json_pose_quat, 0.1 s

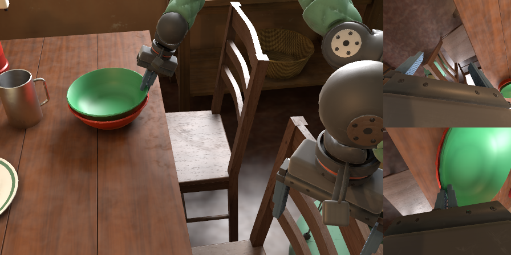R 396 -731 91, 30 -29 -91, 60 -68 42, 4. L 802 -61 370, 0 0 -100, 0 -100 0, 110. Camera 1177 -11 833, -62 -43 -65, -58 81 1
{"right": {"position": [0.396, -0.731, 0.091], "rotation": [0.196, 0.912, 0.347, 0.092], "gripper": 0.004}, "left": {"position": [0.802, -0.061, 0.370], "rotation": [0.001, -1.000, 0.000, 0.001], "gripper": 0.110}}

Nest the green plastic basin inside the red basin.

{"right": {"position": [0.396, -0.731, 0.092], "rotation": [0.197, 0.912, 0.347, 0.092], "gripper": 0.000}, "left": {"rotation": [0.001, -1.000, 0.000, 0.000]}}
